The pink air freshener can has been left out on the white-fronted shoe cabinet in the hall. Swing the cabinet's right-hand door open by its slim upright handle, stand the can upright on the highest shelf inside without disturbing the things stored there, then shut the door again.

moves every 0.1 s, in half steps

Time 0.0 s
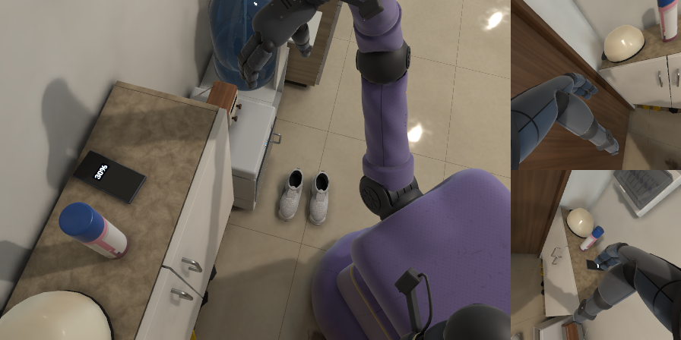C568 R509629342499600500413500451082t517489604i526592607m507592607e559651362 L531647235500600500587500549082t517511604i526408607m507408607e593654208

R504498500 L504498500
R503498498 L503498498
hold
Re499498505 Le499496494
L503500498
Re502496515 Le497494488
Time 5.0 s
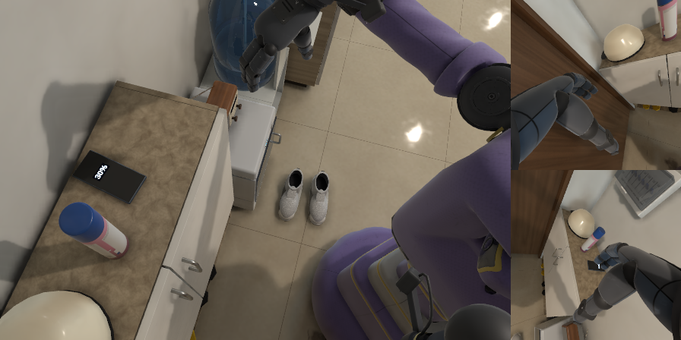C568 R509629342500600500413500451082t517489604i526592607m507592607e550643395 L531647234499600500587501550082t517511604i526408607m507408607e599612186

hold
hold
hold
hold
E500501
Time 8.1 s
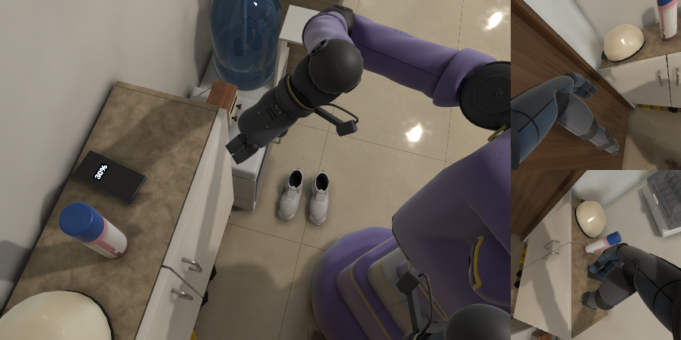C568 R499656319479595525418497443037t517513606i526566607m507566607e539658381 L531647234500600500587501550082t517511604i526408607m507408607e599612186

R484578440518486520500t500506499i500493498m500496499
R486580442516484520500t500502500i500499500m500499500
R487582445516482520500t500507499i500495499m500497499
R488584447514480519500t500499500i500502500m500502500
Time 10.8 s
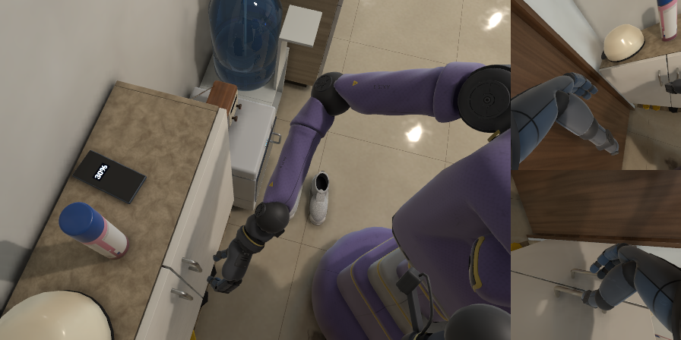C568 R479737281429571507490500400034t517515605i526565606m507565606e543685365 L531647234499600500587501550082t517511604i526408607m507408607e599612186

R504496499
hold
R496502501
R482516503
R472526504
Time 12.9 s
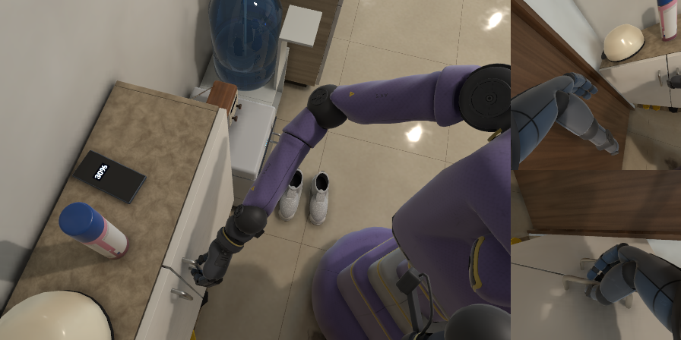C568 R468747283429571507490500400008t517526605i526549606m507549606e541686358 L531647235499600500587501550082t517511604i526408607m507408607e599611186

Rt500504499i500497499m500499500
Rt502517494i500489495m500495498
Rt503528487i500482489m500491495
Rt503524489i500485491m500493496
Rt503524490i500484492m500492497
Ri500485492
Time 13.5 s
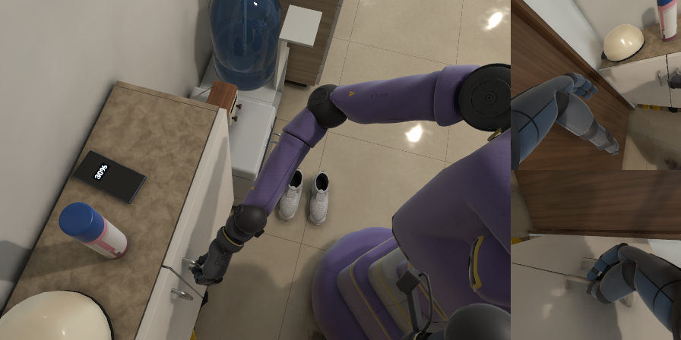C568 R468747284430571507490500400001t517529605i526546605m507546605e541686358 L531647235499600500587501550082t517511604i526408607m507408607e599612186

Rt503523490m500493497
Rt502520492i500488494m500495498
Rt502516494i500490495m500496498
Rt501513496i500492497m500497499
R510496497501498502500t501510497i500494497m500498499
R520496497500494500500t501509497i500495497
R536496494500490500500t501508498i500495498m500499500
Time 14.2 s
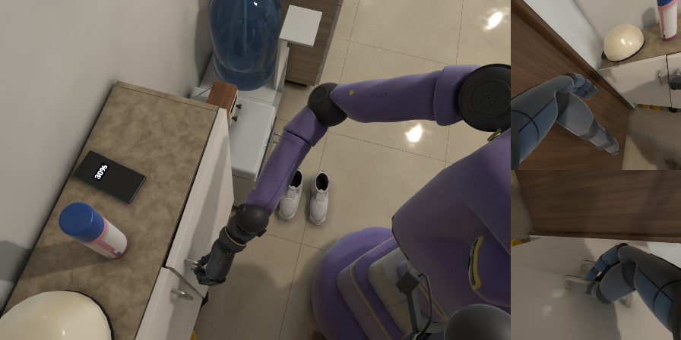C568 R470747283429571505493500400003t517528605i526547606m507547606e541686359 L531647234500600500587501550082t517511604i526408607m507408607e599612186

R550496494500484500500i500496498m500499499
R567496496500480500500t501510497i500494497m500497499
R581496499500476500500m500498499
R592496502498470501500t501512497i500492497m500496499
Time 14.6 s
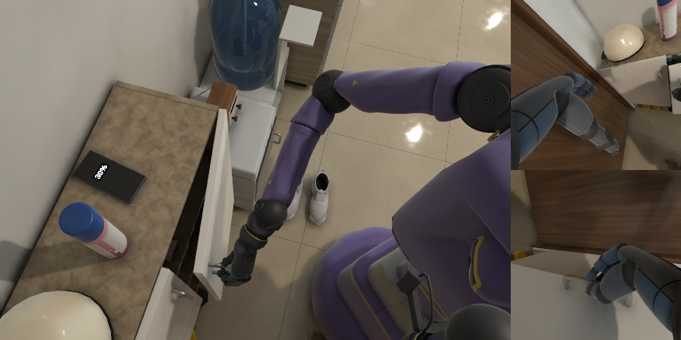C568 R483747282429571495507500400003t517528605i526547606m507547606e544685366 L531647235499600500587501550082t517511604i526408607m507408607e599611186

R600496508498468501500t501512496
R608496516500466500500
R608496524500464500500t501511497i500493497
R605496529500464500500t501509497i500494497
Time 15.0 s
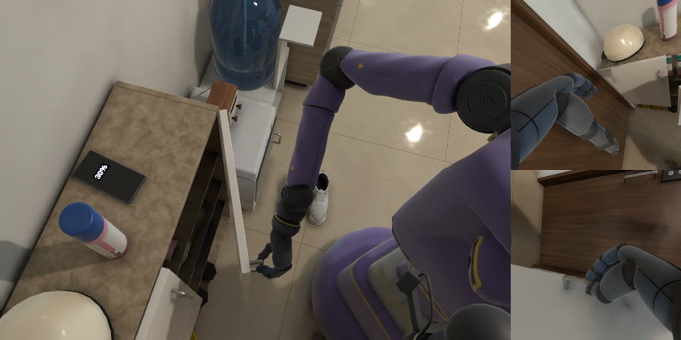C568 R508747286434571475536500407003t517528605i526547606m507547606e547679377 L531647235499600500587501550082t517511604i526408607m507408607e599612186

R603496536500464500500t500507498i500495498m500497499
R601496545500464500500t500505498i500496498m500498499
R599496552498466501500t500505499i500497499
R595496557498466501500t500504499m500499499
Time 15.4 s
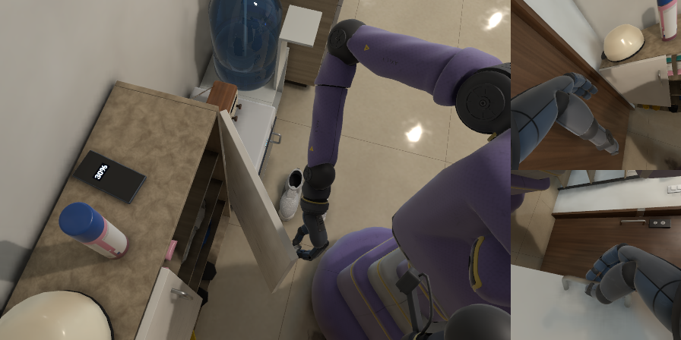C568 R530747296443570458559500419004t517527605i526547606m507547606e551671387 L531647235500600500587501550082t517511604i526408607m507408607e599612186

R590496562500464500500t500505499
R585496568500464500500
R580496573500464500500
R576496581500464500500t500504499i500497499
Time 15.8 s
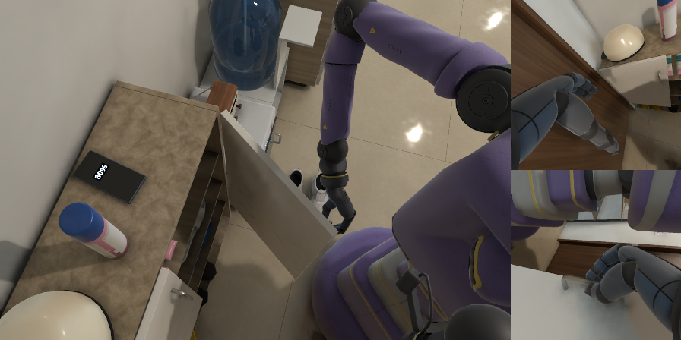C568 R549747311457570444579500439004t517527606i526547606m507547606e553660394 L531647235500600500587501550082t517511604i526408607m507408607e599612186

R571496584500466500500
R564496588500466500500t499504499
R558498592500464500500
R550498592500464500500
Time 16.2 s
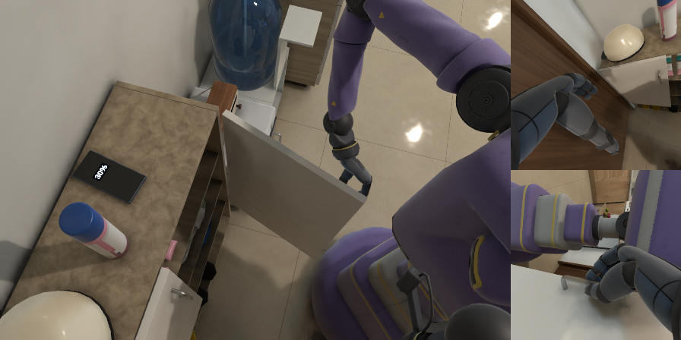C568 R562747330473570434593500462004t517527606i526547606m507547606e557651399 L531647235499600500587501550082t517511604i526408607m507408607e599612186

R541498590500468500500
R532498580500472500500
R525498568500476500500
R519498553500482500500
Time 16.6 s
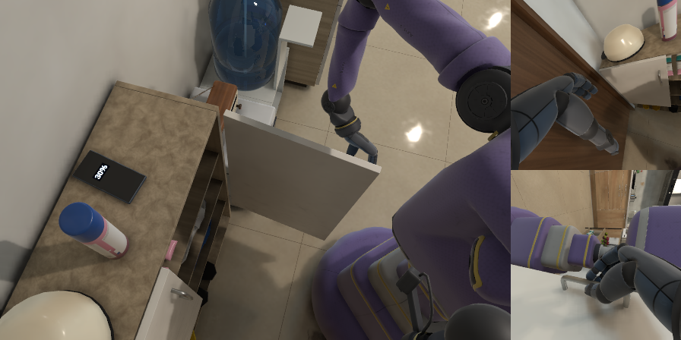C568 R569747347487570430598500482004t517527606i526547606m507547606e560645402 L531647235499600500587501550082t517511604i526408607m507408607e599612186

R513498540500486500500
R508498523500490500500
R507496509
Ri500498499
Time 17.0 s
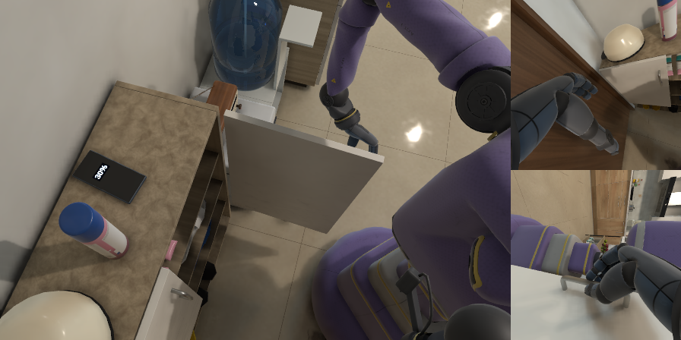C568 R570747352491570429599500487004t517526606i526547606m507547606e560644402 L531647235500600500587501550082t517511604i526408607m507408607e599612186

hold
R503498497
Rt500503499i500499500
Rt500501500i500500501
Rt500498500i500502500m500502500
Rt500496500i500504500m500505500
Rt500491500i500512500m500513500
Rt500490499i500512500m500513500
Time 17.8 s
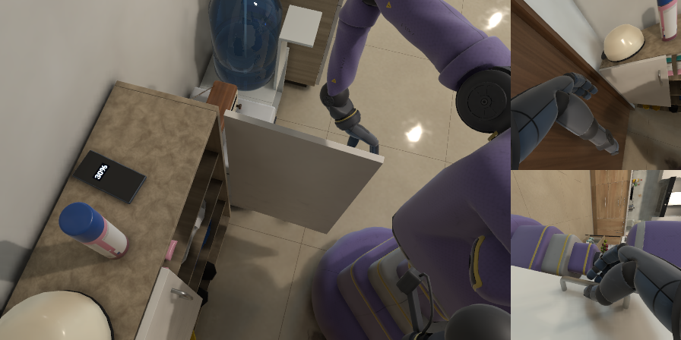C568 R570747352491570429599499487014t517522606i526551606m507551606e560644402 L531647234499600500587501550082t517511604i526408607m507408607e599612186

Rt500496499i500509500
Rt500501500i500504500m500504500
hold
hold
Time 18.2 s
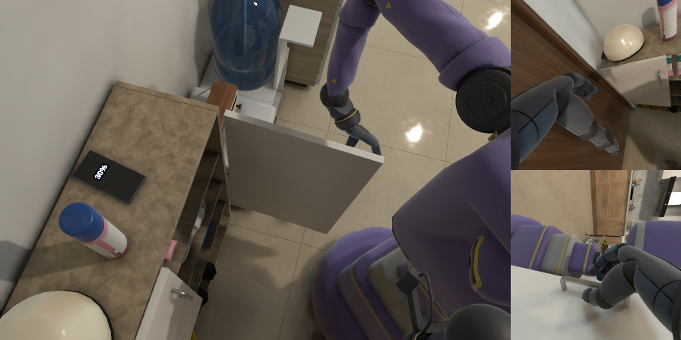C568 R570747352491570429599500487026t517518606i526560606m507560606e560644402 L531647234499600500587501550082t517511604i526408607m507408607e599612186

R502490506t500494500i500508500m500508500
R503476520
R506462536t500492500i500509500m500509500
R508448545501504502500
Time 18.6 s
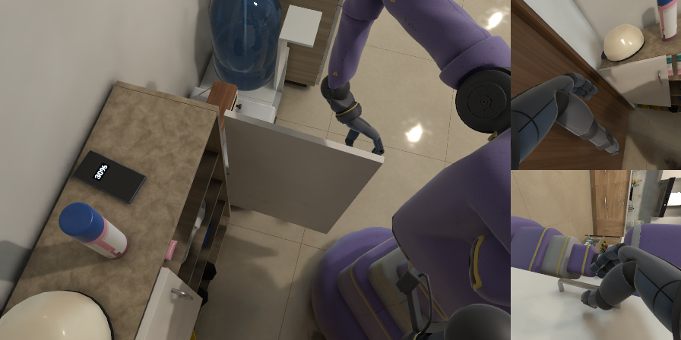C568 R570743356491570430599500487039t517513606i526568606m507568606e562639403 L531647235500600500587501550082t517511604i526408607m507408607e599612186

R504434551501508502500
R493422552499512504500
R481414545499516504500t500491500i500509500m500509500
R468410534500522506500t500481499i500519500m500519500
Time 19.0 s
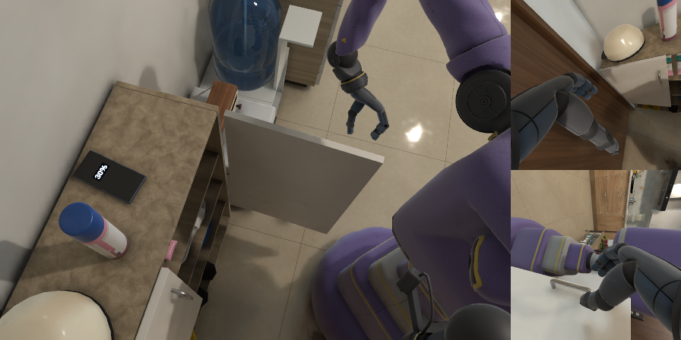C568 R568726367483570431598502478047t517509606i526572606m507572606e571622405 L531647235499600500587501550082t517511604i526408607m507408607e599612186

R453410519498526509500t500482499i500518500
R443414505498528509500
R438420492498530509500t500495499
R431426484497530511500
